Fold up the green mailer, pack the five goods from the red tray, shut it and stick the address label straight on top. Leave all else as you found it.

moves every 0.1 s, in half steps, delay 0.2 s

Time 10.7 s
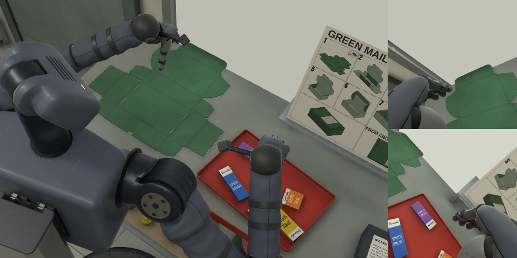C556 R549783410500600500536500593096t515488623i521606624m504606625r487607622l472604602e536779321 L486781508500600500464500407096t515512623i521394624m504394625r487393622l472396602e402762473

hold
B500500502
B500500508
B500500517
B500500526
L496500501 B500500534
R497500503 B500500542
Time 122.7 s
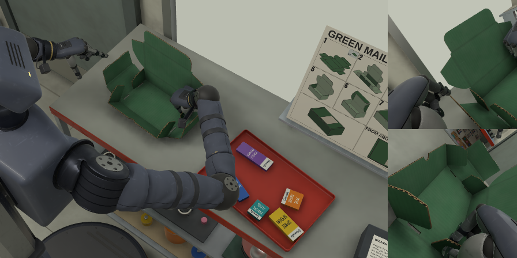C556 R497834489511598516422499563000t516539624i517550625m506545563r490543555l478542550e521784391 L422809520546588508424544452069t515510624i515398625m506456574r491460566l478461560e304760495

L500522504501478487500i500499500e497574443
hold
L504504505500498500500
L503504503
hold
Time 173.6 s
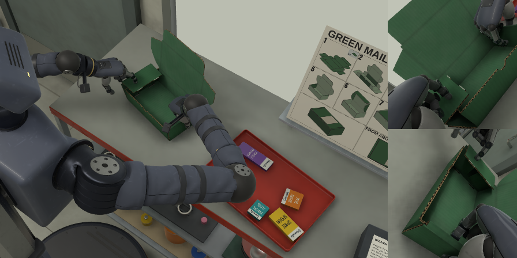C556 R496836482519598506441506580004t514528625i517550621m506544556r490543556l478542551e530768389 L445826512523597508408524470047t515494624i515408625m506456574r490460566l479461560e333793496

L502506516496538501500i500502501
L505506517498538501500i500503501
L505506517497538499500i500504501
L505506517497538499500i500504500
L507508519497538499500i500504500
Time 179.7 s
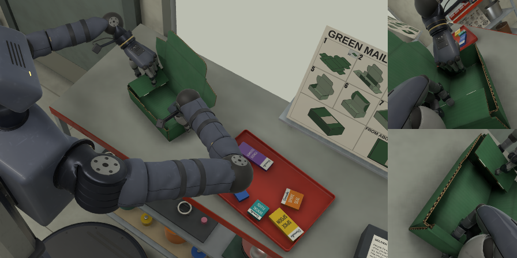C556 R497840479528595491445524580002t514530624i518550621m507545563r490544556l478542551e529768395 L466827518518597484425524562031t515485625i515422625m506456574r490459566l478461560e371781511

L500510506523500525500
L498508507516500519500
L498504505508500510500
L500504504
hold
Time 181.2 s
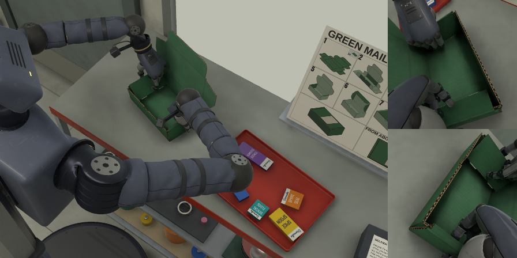C556 R497839479528595490445524580002t514531624i518550621m507545563r490544556l478542551e529768396 L465830520479596517427473563021t515476624i515424625m506456572r490459563l479461558e383772514

L498502507497498497500
L497502508492498490500
L497502508485500484500
L497500508479500480500i500508499
L497502508478500476500t500497499i500510498
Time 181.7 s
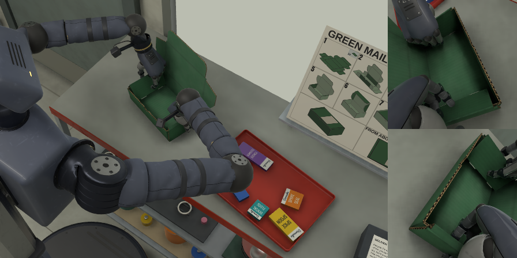C556 R497839479528595490445524580002t514531624i518550621m507545563r490544556l478542551e529768396 L465830521479596517427474563018t515473624i515424626m506456570r490459563l479460557e384771514

L498504505477500475500e465518499
L496506506477498475500i501508499
L497506508477498475500
L497506508480500478500t500499500
L498506507486500480500i500506499
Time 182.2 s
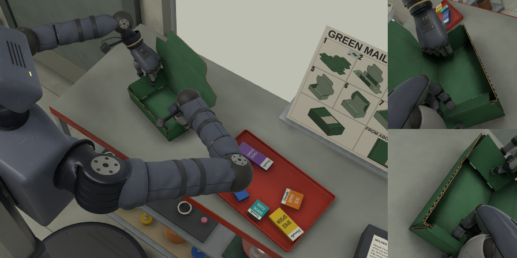C556 R497839479528595490445524580002t514531624i518550621m507545563r490544556l478542551e529768396 L465830521501600497424503565013t515471623i515430625m506456570r490459563l479460557e376776514

L498506505495508481500t500498500i500506499
L497508503505514479500i500506499
L496510501511518479500i501507499
L494512502512518480500t500499500
L495516504506512487500t500499500
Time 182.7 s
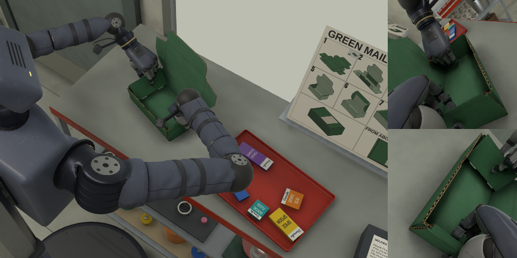C556 R497839479528595490445524580002t514531624i518550621m507545563r490544556l478542551e529768396 L465831521520598492431520570010t516469623i515431625m506456570r490459563l479460557e372781511

L495522504
L495524504
L494526507
Lt500499500
hold
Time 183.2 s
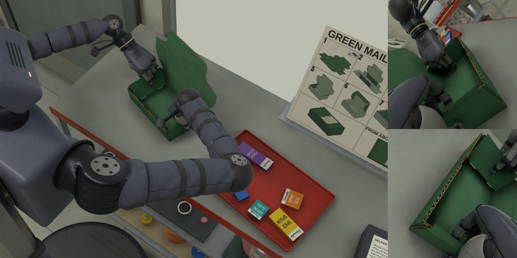C556 R497839479528595490445524580002t514531624i517550621m507545563r490544556l478542551e529768396 L465831521527596494438522576010t516468623i516432625m506455568r490459563l479460557e371783511

hold
L493520503504498505500
L494516500508496510500
L496516500506498509500
L496516501502498506500
L496516501501500504500
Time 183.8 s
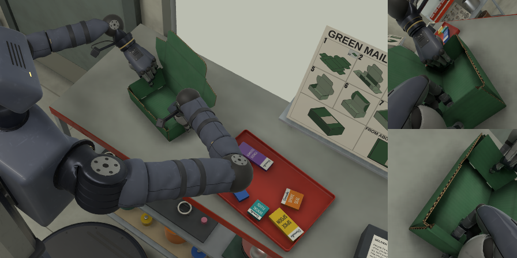C556 R497839479528595490445524580002t514531624i518550621m507545563r490544556l478542551e529768396 L465831521524597499437517575009t516468623i516432625m506456568r490459563l479460557e370782511

hold
L496518501
hold
hold
L496514501
L496512501
L496510501
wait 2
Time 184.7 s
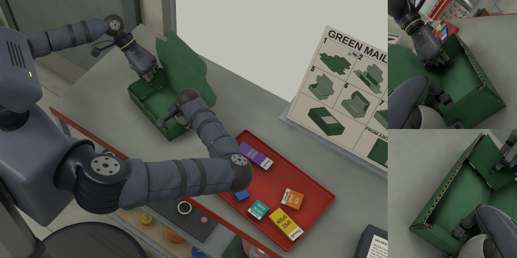C556 R497839479528595490445524580002t514531624i518550621m507545563r490544556l478542551e529768396 L465831521523597500436515575009t516468623i516432625m506456568r490459563l479460557e370782511

L496512501
hold
L496514500
hold
L496514500
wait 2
L494508502501498504500
L493502505
L489502511503500503500m500500501r500500499l500500499
L487502516503500503500
R501502502500500500500 L501502502500500500500m500500499
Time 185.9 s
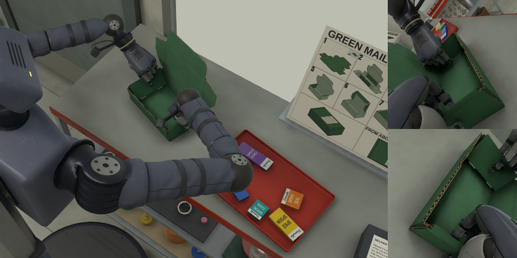C556 R497839479528595490445524580002t514531624i518550621m507545563r490544556l478542551e529768396 L464831521521598501435514575009t516468623i515430625m506456570r490459563l479460557e369781512

L506502498i501511498
Rt502514496i500499500
Lt500499500i501507499r499499499
Li501507499
hold
R505508496500502500500 L494502507
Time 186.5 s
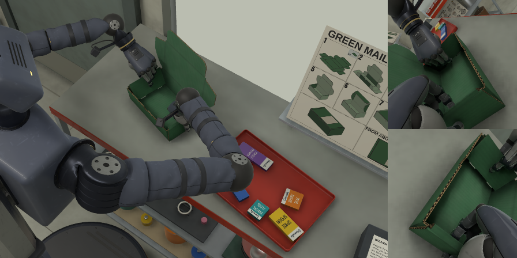C556 R497839480529595490445525580001t514531624i517551621m507545563r490544556l478542551e529768396 L464831521521598501436513575008t516467623i515431625m506456569r490459561l479460556e369781512

R509516494 L488504513503500501500
R510518492497502499500 L485504517l501499499
L487504516
R503502501500500500500 L503502501
hold
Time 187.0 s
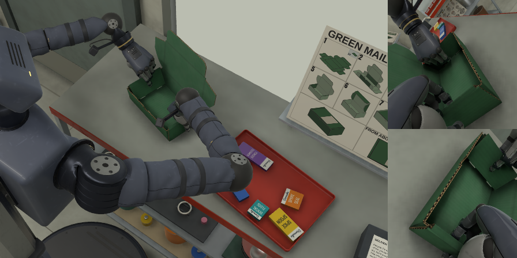C556 R497839480529595490445526580001t514532624i517551621m507545563r490544556l478542551e528768396 L463831523521598502436512576011t516467623i515425626m506456569r490459561l479460555e369781512

L503502501500500500500i501513498m500500499
R502502499 L497502503r500500499
hold
hold
Li501509498
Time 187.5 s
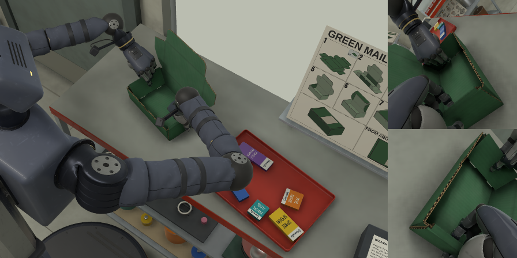C556 R497839480530595490445526579001t515532624i517551622m507545563r490544556l478542551e528768397 L463831522521598502436512576009t516467623i515430626m506456568r490459560l479460555e369781512

R503506497 L496502506
R504512494501502502500 L488504513
R507516491501504502500 L485504517502498499500
L488504513
R507516491498502501500 L494504511t500498499i502515497m500500499l500500499
Lt500497499i503518497r500500499
L497504508t500496499i503519496m500499498r500499498l500500498
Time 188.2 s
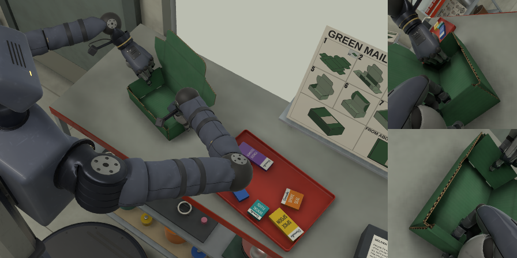C556 R497839480529595490446525580001t514532624i517551621m507545563r490544556l478542551e528768396 L462831523521598502436512575011t516466623i514424626m506456568r490459560l479460555e368781512

Lt500496499i503520496m500499498r500499498
Lt500496499i502521496m500499498r500499498l500499498
Lt500497499i502521496m500500498r500499498
Lm500500498l500499499
hold
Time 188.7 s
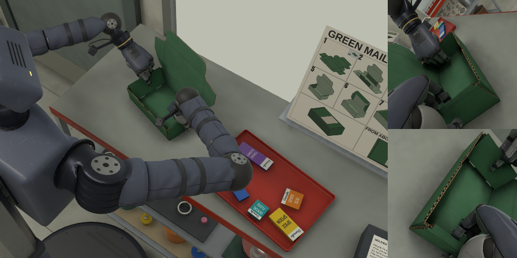C556 R497839480529595490445525580001t514532624i517551621m507545563r490544556l478542551e528768396 L462831523521598502436512575007t516462621i514425626m506455565r490458558l478459553e368781512

Rt500513497i500498500 Lr500500499l500500499
Lm500500499
hold
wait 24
L497508508
L498514507t500501500
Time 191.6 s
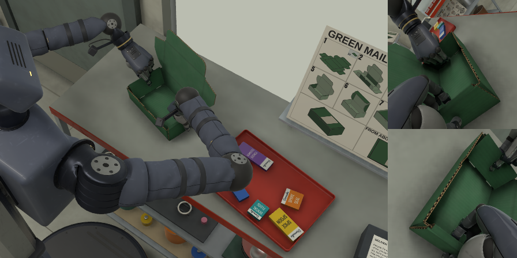C556 R497839480529595490445525580001t514532624i517551621m507545563r490544556l478542551e528768396 L462831523521598502436512576004t516460621i514426626m506455563r490457556l478458551e368781512

L496520506i503518496
L493526505501498502500t500501501
L489532504t500501501i503515497
L487538505i502514497m500500501
L485542506t500501500
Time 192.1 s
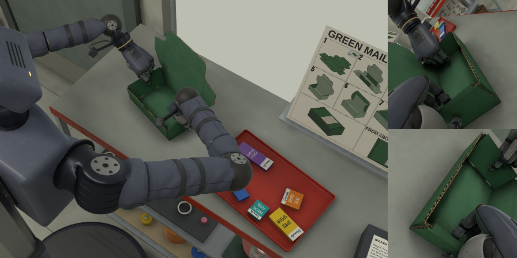C556 R497839480529595490445525580001t514532624i517551622m507545563r490544556l478542551e528768397 L463832523522597503435513575004t516461621i515430625m506455561r490457556l478458551e368782511

L484546504
L483548507i502511498
L483548507i502510498
hold
hold
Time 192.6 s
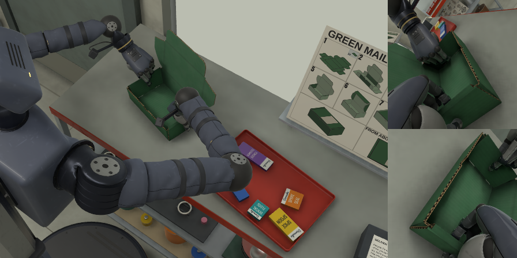C556 R497839480529595490445526580001t514532624i517552622m507545563r490544556l478542551e528768397 L463832522523597503435513575004t516462622i515434625m507454560r490457556l478458551e368782511

hold
Rt501512496i501497499 L484546502501500508500t501493498i503515495m500501503
L484546498504498509500t501487495i503521492
L485546495504498509500i503521492
L486544493504500509500t502485495i503520493
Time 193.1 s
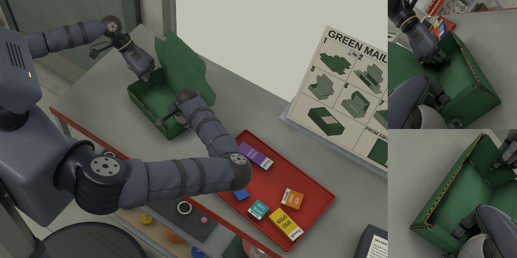C556 R497839480529595490445526580001t514532624i517552622m507545563r490544556l478542551e528768397 L463833522522597505435511575001t516462621i516436624m507454560r490457556l478458551e368782511

L486544493501500508500t502485494
L486544493t502484494i503517494
L486544493
hold
hold
